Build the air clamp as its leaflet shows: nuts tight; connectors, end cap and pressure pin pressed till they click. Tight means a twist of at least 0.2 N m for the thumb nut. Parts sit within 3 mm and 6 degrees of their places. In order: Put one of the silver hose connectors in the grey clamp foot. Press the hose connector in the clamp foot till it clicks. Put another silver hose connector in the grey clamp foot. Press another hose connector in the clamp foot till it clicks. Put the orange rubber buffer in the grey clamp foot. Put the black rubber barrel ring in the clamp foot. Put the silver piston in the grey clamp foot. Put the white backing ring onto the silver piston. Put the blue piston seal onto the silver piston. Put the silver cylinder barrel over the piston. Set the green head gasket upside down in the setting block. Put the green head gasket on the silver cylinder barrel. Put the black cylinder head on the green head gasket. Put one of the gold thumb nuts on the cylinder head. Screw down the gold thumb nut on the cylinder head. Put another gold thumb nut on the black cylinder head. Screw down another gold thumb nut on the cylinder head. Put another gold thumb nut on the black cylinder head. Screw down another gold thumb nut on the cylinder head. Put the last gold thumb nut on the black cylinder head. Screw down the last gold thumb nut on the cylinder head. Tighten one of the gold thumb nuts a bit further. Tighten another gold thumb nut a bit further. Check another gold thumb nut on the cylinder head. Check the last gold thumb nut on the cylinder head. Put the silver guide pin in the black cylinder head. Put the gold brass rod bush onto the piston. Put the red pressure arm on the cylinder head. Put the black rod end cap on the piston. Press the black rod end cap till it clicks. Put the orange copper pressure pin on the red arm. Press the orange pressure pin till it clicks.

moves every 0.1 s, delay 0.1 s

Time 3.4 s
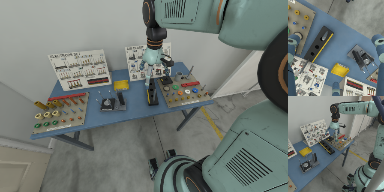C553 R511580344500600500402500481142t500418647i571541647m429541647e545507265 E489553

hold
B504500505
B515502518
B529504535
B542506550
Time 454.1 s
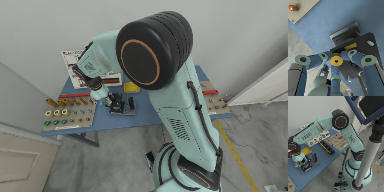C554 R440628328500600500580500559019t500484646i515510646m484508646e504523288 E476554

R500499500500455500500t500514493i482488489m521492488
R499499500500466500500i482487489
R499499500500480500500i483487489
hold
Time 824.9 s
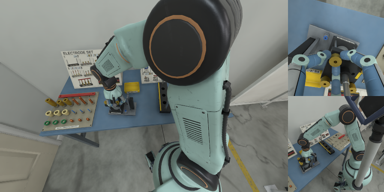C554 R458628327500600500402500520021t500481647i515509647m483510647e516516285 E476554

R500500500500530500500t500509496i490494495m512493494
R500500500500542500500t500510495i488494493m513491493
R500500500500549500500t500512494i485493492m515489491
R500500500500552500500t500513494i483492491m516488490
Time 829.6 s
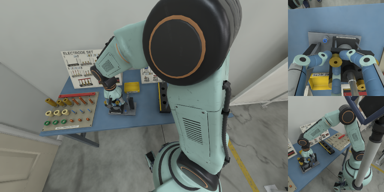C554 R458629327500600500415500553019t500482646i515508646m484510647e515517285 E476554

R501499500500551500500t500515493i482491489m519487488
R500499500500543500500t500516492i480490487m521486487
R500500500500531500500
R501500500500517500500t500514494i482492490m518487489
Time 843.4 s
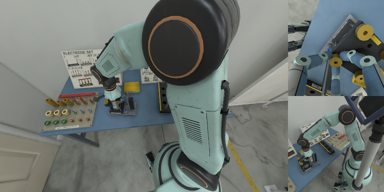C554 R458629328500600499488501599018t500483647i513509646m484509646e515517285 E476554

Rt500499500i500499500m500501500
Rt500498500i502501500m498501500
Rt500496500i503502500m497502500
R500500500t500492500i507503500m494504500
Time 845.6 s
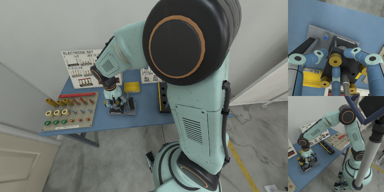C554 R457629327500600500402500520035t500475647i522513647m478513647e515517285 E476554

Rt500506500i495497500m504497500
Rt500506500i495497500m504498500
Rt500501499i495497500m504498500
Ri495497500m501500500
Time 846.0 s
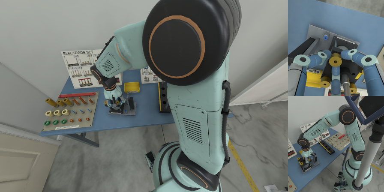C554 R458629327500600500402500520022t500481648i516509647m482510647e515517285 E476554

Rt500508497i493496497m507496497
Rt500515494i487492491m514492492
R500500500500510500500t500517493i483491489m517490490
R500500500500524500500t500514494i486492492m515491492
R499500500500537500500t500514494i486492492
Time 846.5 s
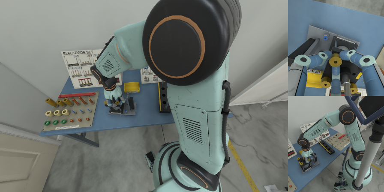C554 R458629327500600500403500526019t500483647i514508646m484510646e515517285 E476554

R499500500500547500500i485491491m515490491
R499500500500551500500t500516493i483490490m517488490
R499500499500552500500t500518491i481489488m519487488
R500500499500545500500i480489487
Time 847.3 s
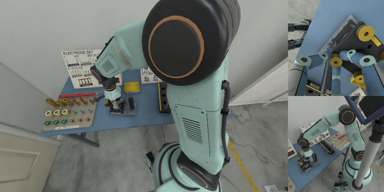C554 R457629327500600500487500599018t500484647i514508646m484510646e515517285 E476554

hold
hold
hold
Rt500509496i490494494m510492494
R500500500t500499500i499500500m501500500
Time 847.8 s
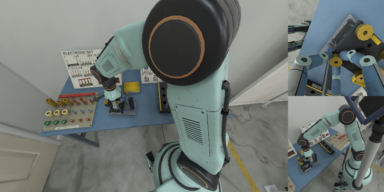C554 R457629327500600500489500599018t500484647i514509646m484510646e515517285 E476554

Rt500498500i502501500m498501500
Rt500496500i503502500m497502500
Rt500492500i507504500m493503500
Rm493503500
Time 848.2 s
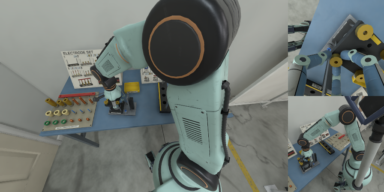C554 R457629327500600500489500599024t500481647i516510647m482512647e515517285 E476554

Rm497501500
Ri502500500
R500500500500487500500m501499500
R500499500500465500500
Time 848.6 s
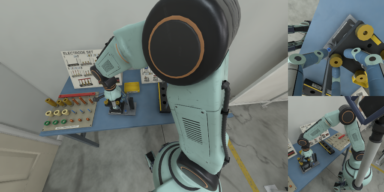C554 R457629327500600500489500599036t500474647i522513647m477514647e515517285 E476554

R500499501500450500500
R500500500500446500500
R500500500500445500500
R500500500500444500500
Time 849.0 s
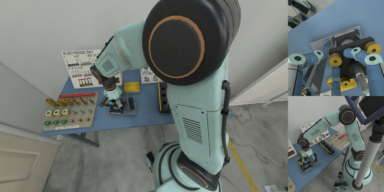C554 R457629328500600500431500572036t500474647i523513647m478513647e515517285 E476554

R500500500500457500500
R500500500500480500500
hold
hold
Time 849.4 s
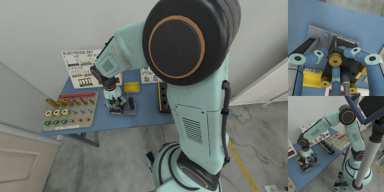C554 R457628328500600500402500519036t500474647i523513647m478513647e515517285 E476554

hold
hold
Rt500506500i495497500m504497500
hold
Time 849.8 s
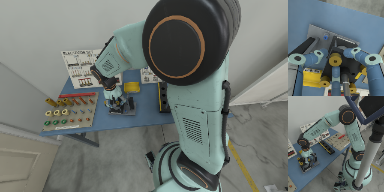C554 R457628328500600500402500520036t500474647i523513647m478513647e515517285 E476554

Rt500506500i495497500m505497500
Rt500506500i495497500m505498500
Rt500501500i495497500m505498500
Rt500501499i494497500m502499500
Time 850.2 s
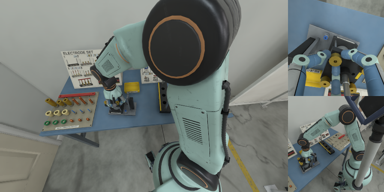C554 R458628328500600500402500520023t500480648i517509647m482510647e515517285 E476554

Rt500506498i496498498m504497498
Rt500513495i488494493m511493494
R500500500500505500500t500516493i485492490m515491491
R499500500500518500500
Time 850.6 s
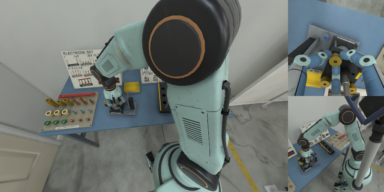C554 R458628327500600500402500521020t500482647i515508647m484510647e515517285 E476554

R499500501500532500500t500513494i486492492m514490492
R499499500500543500500t500514494i485492492m515489492
R500499500500550500500t500516492i483491490m517488490
R500500500500553500500t500517491i481490489m519487488
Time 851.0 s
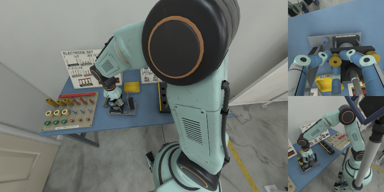C554 R457629327500600500426500567019t500482647i514508646m484510647e515517285 E476554

R500500500500549500500t500518491i480490488m520486487
R500499500500539500500
R500499499500526500500
R500499499500512500500
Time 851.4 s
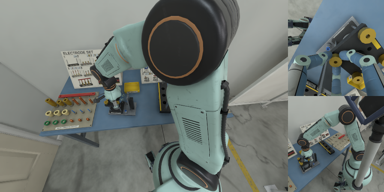C554 R457629328500600500482501598018t500483647i514508646m484510647e515517285 E476554

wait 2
Rt500510495i488493493m512490493
R501499500t500502499i498499499m502498499
R501500500t500498500i501501500m499501500
Rt500497500i503502500m497502500
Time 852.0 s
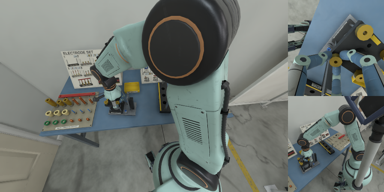C554 R458629327500600500488500599021t500482647i515509647m484511647e515517285 E476554

R500500500t500493500i507504500m494503500
Rt500493500i507504500m493502500
Ri505503500m496501500
Ri502501500m499500500
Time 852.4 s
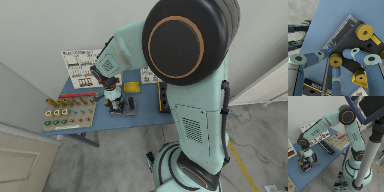C554 R457629328500600500488501599035t500475647i522513647m478514647e515517285 E476554

R500500500500492500500m501499500
R500500500500471500500
R500500500500452500500
R500500500500446500500
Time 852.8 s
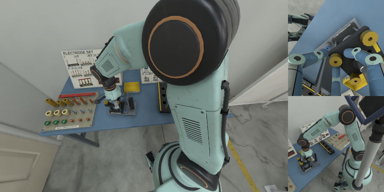C554 R457629328500600500459500591036t500474647i523513647m478513647e515517285 E476554

R500500500500445501500
R500500500500446501500
R500500500500453500500
R500500500500474499500
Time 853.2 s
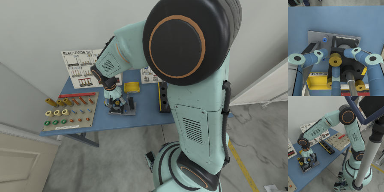C554 R457629328500600500406500533036t500474647i523513647m478513647e515517285 E476554

hold
hold
hold
hold
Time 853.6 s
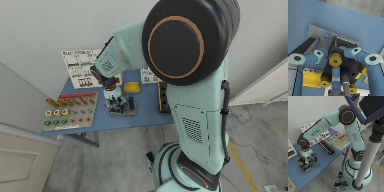C554 R458629328500600500402501520036t500474647i523513647m478513647e515517285 E476554

Rt500506500i495497500m505497500
hold
Rt500506500m505497500
Rt500506500i495497500m505497500
Rt500506500i495497500m505497500
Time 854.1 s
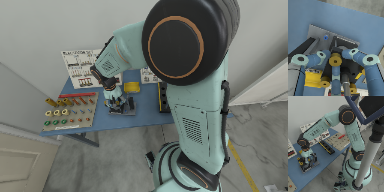C554 R457629328500600500402501520025t500479647i518511647m482510647e515517285 E476554

Rt500500499i495497500m501499500
Rt500503498i498499499m503498498
Rt500510496i491495495m511493494
R500500500500503500500t500516493i484491490m518489489
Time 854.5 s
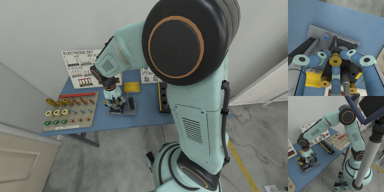C554 R457629328500600500402501520021t500481647i515509647m484510647e515517285 E476554

R500500500500515500500t500514494i486492492m516490491
R499500500500529500500
R499500500500542500500
R499500500500549500500t500514494i485492492m516489491
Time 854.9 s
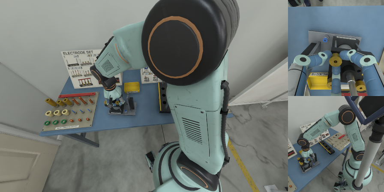C554 R457629328501600500413501549019t500482647i515508646m485509647e515517285 E476554

R499500500500553500500t500516492i483491490m518488489
R500499499500550500500t500517492i481490489m520487488
R500500499500541500500t500518491i481489488m521486487
R499500499500529500500
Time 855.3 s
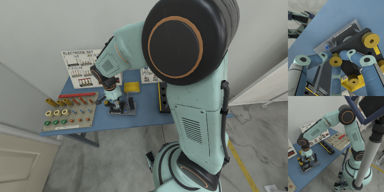C554 R458629327500600499469501595019t500483647i515508646m485511647e515517285 E476554

R499500499500515500500i480491488m520484487
Ri479493488m518482487
hold
Rt500516492m518480487
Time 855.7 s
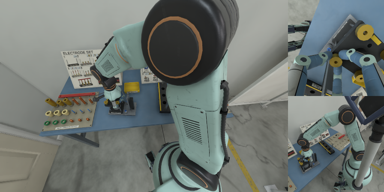C554 R457629327500600499488501599018t500483646i515506646m486512647e515517285 E476554

R500499500500500500500t500512495i485495493m514488492
Rt500503499i495498498m504496498
R500500499t500499500i501500500m499501500
R500500499t500497500i503501500m498502500
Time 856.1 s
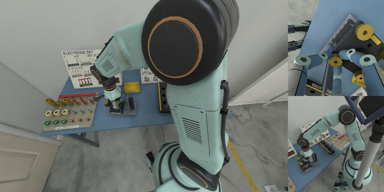C554 R457629327500600499488501599021t500482647i516507646m485513647e515517285 E476554

Rt500495499i504502499m496502499
Rt500492499i507505499m493501499
Rt500494500i505505500m494500499
Rm496499500
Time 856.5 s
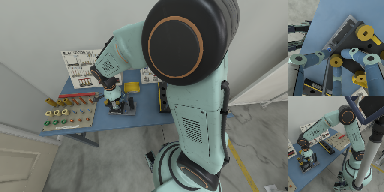C554 R457629327500600499488501599032t500476646i521510646m480515646e515517285 E476554

R500500500500495500500i500502501
R500500500500475500500
R500500500500455501500m500499500
R500500500500446501500
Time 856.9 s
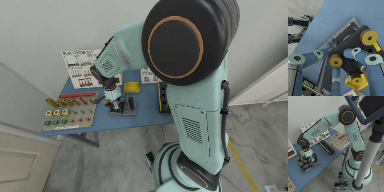C554 R457629327500600499463501593036t500474647i522513647m477514646e515517285 E476554

R500500500500445500500
R500501500500445500500
R500501501500450500500
R501500501500470500500
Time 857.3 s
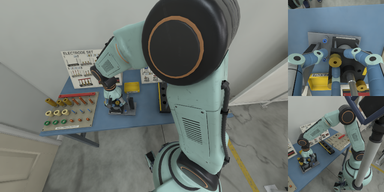C554 R457629327500600499407500536036t500474647i522513647m477513646e515517285 E476554

R500500500
hold
hold
hold
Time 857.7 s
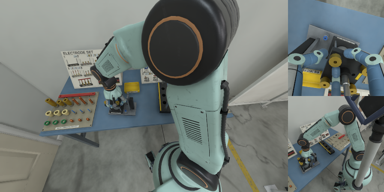C554 R457629327500600499402500520036t500474647i522513647m477513646e515517285 E476554

hold
Rt500505500i496497500m504498500
hold
Rt500505500i496497500m504498500
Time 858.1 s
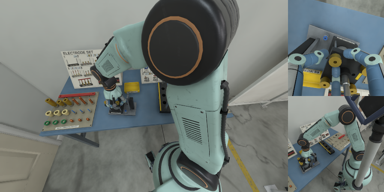C554 R457629327500600499402500520031t500476647i520512647m479512646e515517285 E476554

Rt500505500i495497500m504498500
Rt500505500m504498500
Rt500500499i495497500m504498500
R500500500t500499500i495497500m500499500
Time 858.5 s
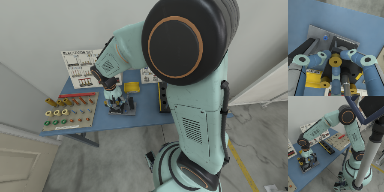C554 R457629327500600499402500520022t500480647i516509647m483510647e515517285 E476554

Rt500506498i494497497m505496497
Rt500513495i488494492m512493493
Rt500514494i486492491m515492492
hold
Rm513491493
R500499500500504500500
R500499500500516500500
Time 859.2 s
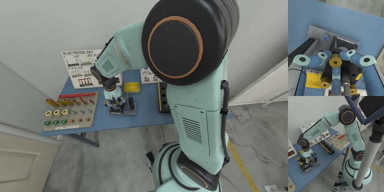C554 R458629327500600499402500520019t500482646i514508646m484510646e515517285 E476554

R500499500500530500500
R500499500500543500500
R500499500500550500500i485495493m512488493
R500499500500552500500
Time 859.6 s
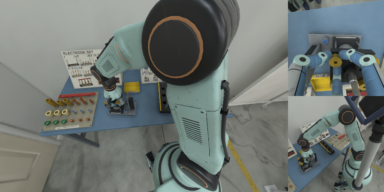C554 R458629327500600499419501558019t500482646i515506646m485512646e515517285 E476554

R500499500500550500500
R501499499500540500500t500511495i484496492m511486492
R501499499500528500500
R501499499500514500500t500512495i482496491m512484492
